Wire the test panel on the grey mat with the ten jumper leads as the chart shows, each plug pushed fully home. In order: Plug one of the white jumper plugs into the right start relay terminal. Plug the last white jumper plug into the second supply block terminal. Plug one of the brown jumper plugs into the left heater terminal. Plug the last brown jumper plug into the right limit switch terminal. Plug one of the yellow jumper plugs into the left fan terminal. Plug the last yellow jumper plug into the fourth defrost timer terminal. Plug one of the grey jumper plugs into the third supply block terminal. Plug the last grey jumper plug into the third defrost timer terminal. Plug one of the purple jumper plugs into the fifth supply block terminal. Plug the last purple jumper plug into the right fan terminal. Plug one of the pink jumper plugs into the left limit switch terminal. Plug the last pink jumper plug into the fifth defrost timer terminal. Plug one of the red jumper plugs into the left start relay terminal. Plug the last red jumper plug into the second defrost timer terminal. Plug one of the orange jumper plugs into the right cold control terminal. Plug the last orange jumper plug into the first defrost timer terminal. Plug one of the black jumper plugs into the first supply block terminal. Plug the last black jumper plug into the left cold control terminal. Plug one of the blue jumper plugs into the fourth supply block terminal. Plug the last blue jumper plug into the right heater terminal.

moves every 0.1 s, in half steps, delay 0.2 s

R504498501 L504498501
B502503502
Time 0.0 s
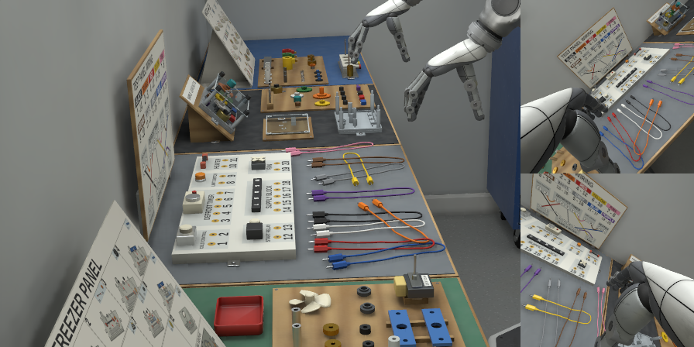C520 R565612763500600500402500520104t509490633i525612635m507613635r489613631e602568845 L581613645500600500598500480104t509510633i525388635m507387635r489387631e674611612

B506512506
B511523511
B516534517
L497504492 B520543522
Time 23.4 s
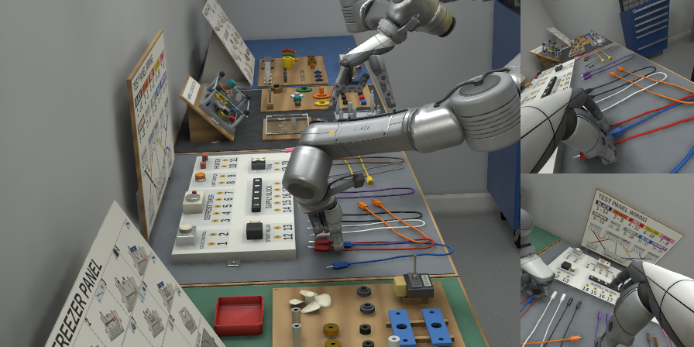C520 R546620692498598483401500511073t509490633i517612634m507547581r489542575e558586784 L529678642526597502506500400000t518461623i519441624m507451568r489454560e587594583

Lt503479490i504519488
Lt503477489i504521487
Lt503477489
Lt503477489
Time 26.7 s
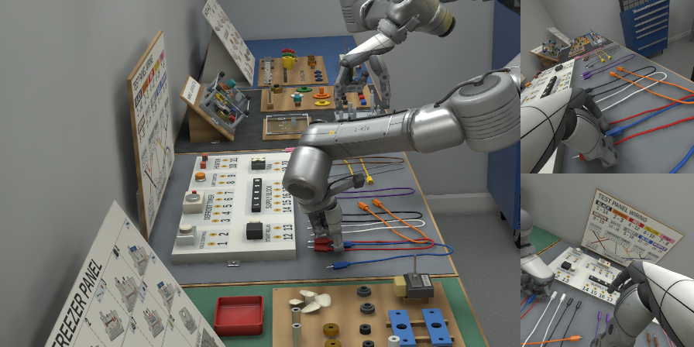C520 R546620692499598483401500511052t511503634i516595635m507547581r489543571e558586784 L529678642526597502506500400006t517465622i518433623m507454577r489456568e587595583

Rt502509500i500489500 Li500501500m500499503r500500501
Rt502509500i500489500 Lt500498500i500503499
Rt501509500i500489500 Lt500491498i501508497m500499499r500500498
Rt501508500i500490500 Lt501485497i502513495m500500496r500500497
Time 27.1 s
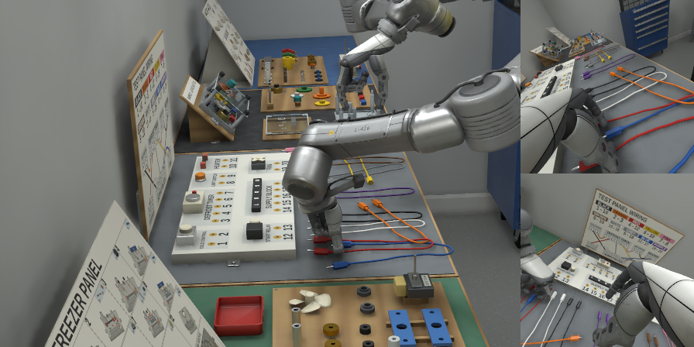C520 R546620692499598483401500511034t513514634i516582635m507547581r489543571e558586784 L529678642526597502506500400015t516472622i518429624m507453579r489457571e587594583

Rt501508500i500495500 Lt500501501i500497501m500500501r500500501
Rt501509500i500496500 Lt499506502r500500502
Rt500501499i500496499
Rt501512497i502484496m500500498r500500498 Li499498501
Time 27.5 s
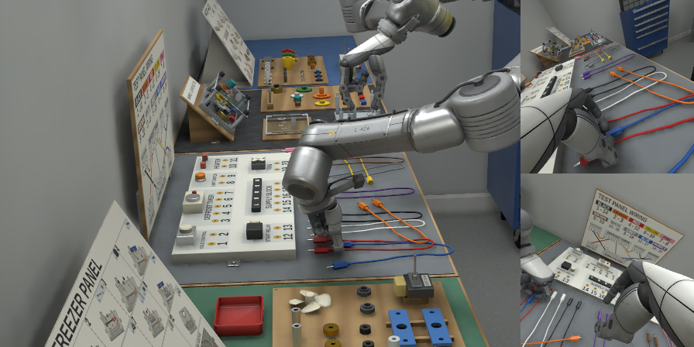C520 R546620692499598483401500511018t514525634i516572636m507547581r489543571e558586784 L529678642526597502506500400006t517465621i519434622m507453579r489457570e587594583

Rt501502500i499500500m499500500r500500501 Lt499502500
Rt500502501i499505501r500500501
Rt500502500i500501500m500501500r500500501 Lt500502501
Rt500500501i500503501m501500500
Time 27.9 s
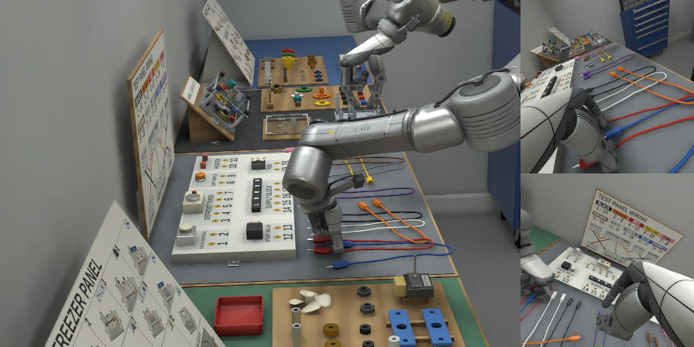C520 R546620692499598483401500511008t516532633i517565634m506547580r489543571e558586784 L529678642526597502506500400012t516469622i518429624m507453580r489457571e587594583

hold
Ri499504501 L502494501
L502484501
Rm499500500 L503472503
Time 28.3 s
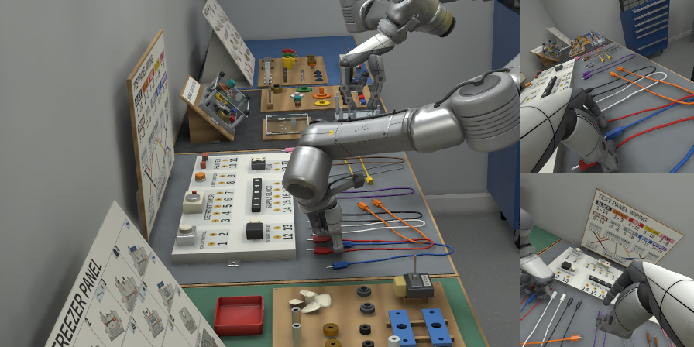C520 R546620692499598483401500511010t515531635i517569636m507547580r489543572e558586784 L529678642526597502506500400013t516470623i518429624m507453580r489457571e587594583

L503458503t500499500e495478496
R503498503 L494452515499500504500e489474500
L478454541499498513500t500499499e484478507
L463464569500496523500
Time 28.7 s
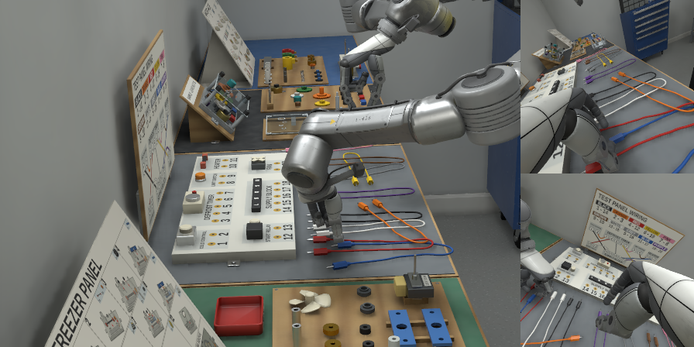C520 R546620692499598483401500511011t515531635i516569636m506547581r489543572e558586784 L529671642525597501506500400013t516470623i518429624m507453580r489457571e587591581

L454478587497494529500
L454492585497494529500
L467508562500496523500
L481512538501498515500
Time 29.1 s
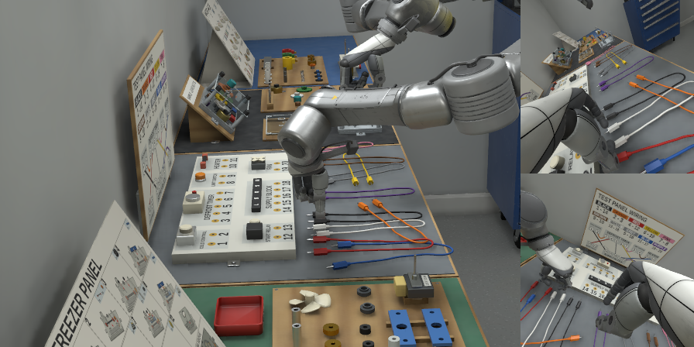C520 R546620692499598483401500511011t515531635i516569636m506547581r489543572e558586785 L520665657509600500509499400012t516469622i518429624m507453580r489457571e583588584

L494508517
hold
hold
hold
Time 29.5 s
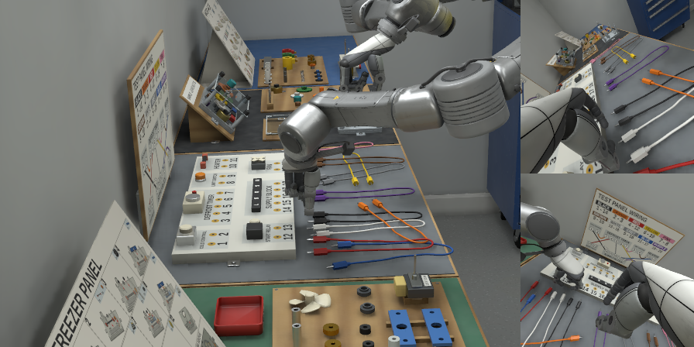C520 R546620692499598483401500511011t515531635i516569636m506547581r489543572e558586784 L515667664500600500510500401012t516469622i518429624m507453580r489457571e581590588

L514512503500498500500t500497500i500503500
L522526504t500498500i500503499
L520532503499498502500t501492498i502509497m500500498r500500498e504514501
L512530502499498502500t500498500i500502500m499500500r499500500
L507524503t500496499i500503499r499500500
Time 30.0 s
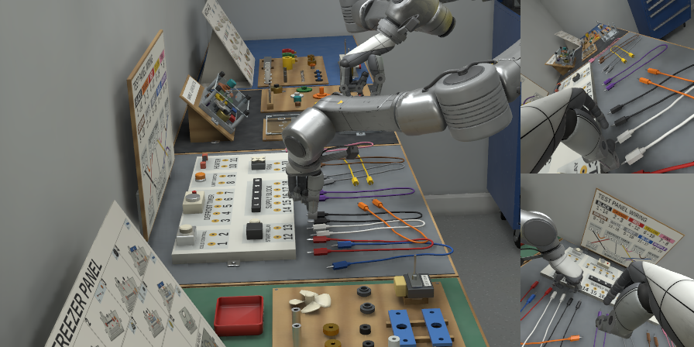C520 R546620692499598483401500511011t515531635i516569636m506547581r489543572e558586784 L517670664500600500511500401010t517468622i518431624m507453580r489457571e582592587

L503518503t499502501i499498501m500500501r500500501
L503512503t500501501
L503510503
L503508503
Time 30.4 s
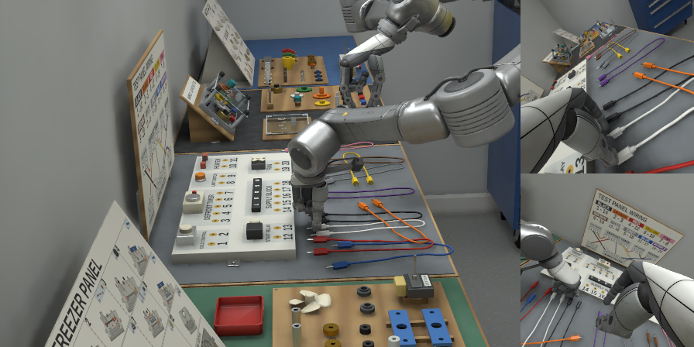C520 R546620692499598483401500511011t515531635i516569636m506547581r489543572e558586784 L519676664500600500512500401004t517464621i519435623m507453580r489457571e582594587

L503508503
L503510503i500499501
Lt500501500
L504510501i500497502
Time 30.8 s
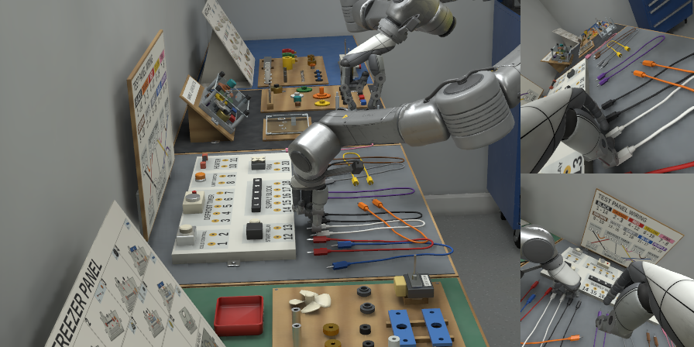C520 R547620692498598483401500511011t515531635i516569636m506547581r489543572e558586784 L518677665499600500512500401005t517465622i519435623m507453580r489457571e582595588

Li499497502
Lt500501501i499496502
hold
Li499495502
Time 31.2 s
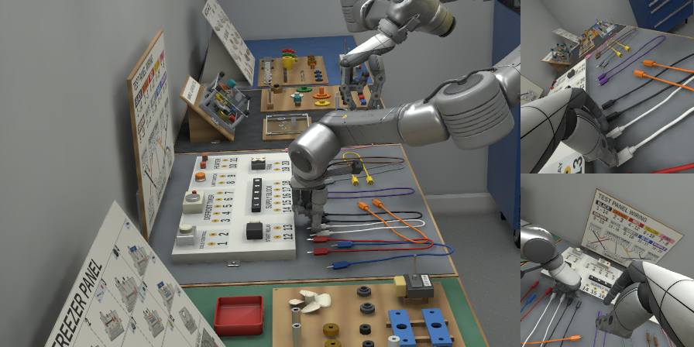C520 R546620692498598483401500511011t515531635i516569636m506547581r489543572e558586784 L518677665499600500512500401005t517465622i519435623m507453580r489457571e582595588

Lt500499501i499499502
Lt501495500i500503501
hold
Lt501494500i501504501
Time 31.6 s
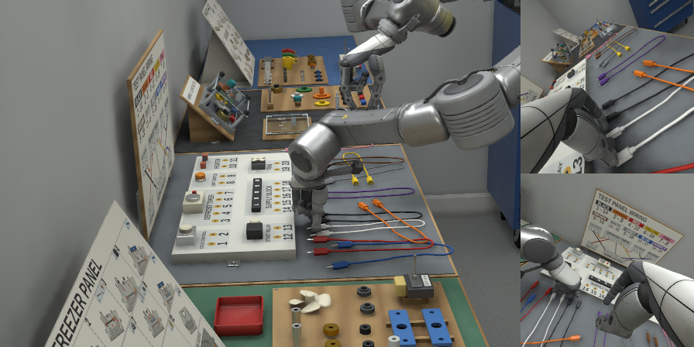C520 R546620692498598483401500511011t515531635i516569636m506547581r489543572e558586784 L518677665499600500512500401005t517465622i519435623m507453580r489457571e582595588

L506510500t500500499
Lt500496498i500503498
Lt501495498i501504497m500500497r500500497
Lt501493498
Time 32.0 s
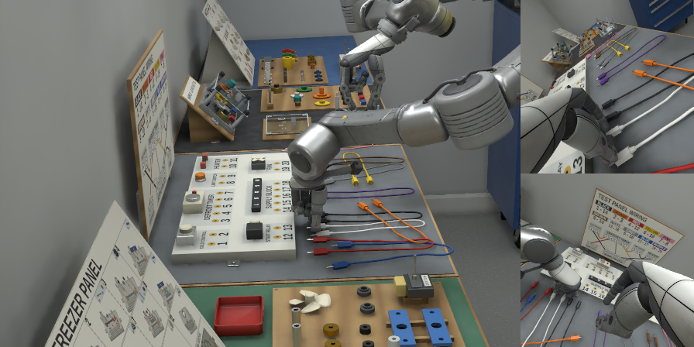C520 R546620692498598483401500511011t515531635i516569636m506547581r489543572e558586784 L518677665499600500512500401000t518461623i519439624m507453580r489457571e582596588

Lt501493498i501505498m500500496r500500497
Lt501493498i501506498m500500497r500500497
Lt501492497i501507497m500500497r500500497
Lt501491497m500500497r500500497
